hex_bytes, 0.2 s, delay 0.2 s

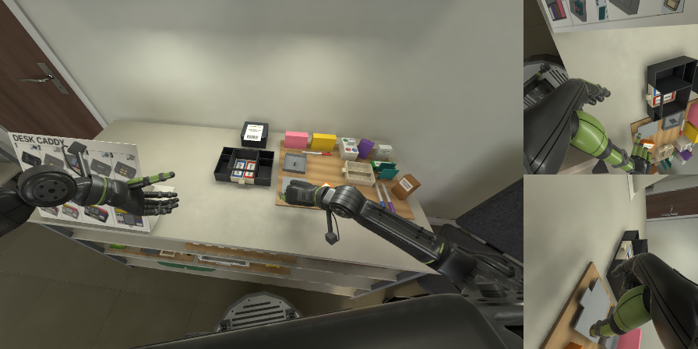R 118 554 365, 8 77 63, -99 1 12, 57, tips 15 -2 125, 15 97 125, 6 43 74, -10 40 66, -22 39 59. L -245 411 298, 88 24 41, 29 -95 -7, 96, tips 15 12 123, 21 -106 124, 4 -106 125, -13 -107 122, -28 -104 102. Base. Head -8 50. Camera 617, 0 77 64, 100 0 0

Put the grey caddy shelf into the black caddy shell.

800800800800800800AA78008748037FF7B37FF800800800800800800800800800800800800800800800000800800800800800800800800800800800800800800800800800800800800
